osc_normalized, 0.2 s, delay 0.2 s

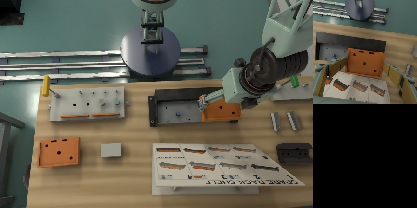R 751 200 134, -1 -1 -100, 0 100 -1, 145. Base. Camera 977 -108 871, -32 8 -94, 7 100 6

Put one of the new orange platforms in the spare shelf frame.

[-0.002, 0.001, -0.021, 0.000, 0.000, 0.000, -0.48, 0.000, 0.000, 0.000]
